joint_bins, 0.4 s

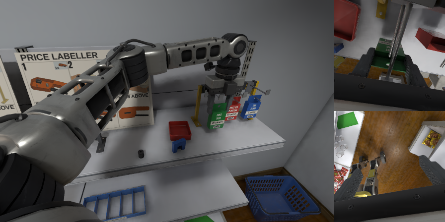R joints 134 67 -105 93 -71 115 -152, 389 -383 244, 0 0 -100, 0 -100 0, 110. L joints 101 30 -93 66 98 -96 88, 556 201 112, 0 0 -100, 79 -61 0, 55. Torso joints 483. Base. Head 41 32. Camera 108 58 377, 64 55 -53, 65 -76 0

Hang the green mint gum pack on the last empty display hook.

128 128 128 128 128 128 128 255 128 129 128 129 128 128 127 112 128 128 128 128 128 128
